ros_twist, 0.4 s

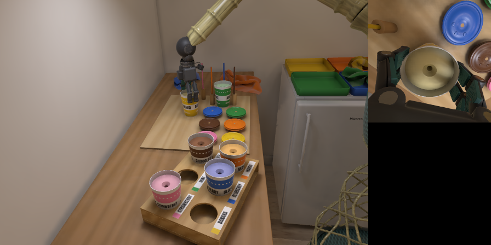R 832 -297 906, 0 0 -100, -50 87 0, 83. Camera 555 854 1438, 23 -84 -49, -97 -22 -8

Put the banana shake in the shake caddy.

twist: {linear: {x: 0.000, y: 0.002, z: 0.063}, angular: {x: 0.00, y: 0.00, z: 0.00}}
gripper: {position: 0.080}
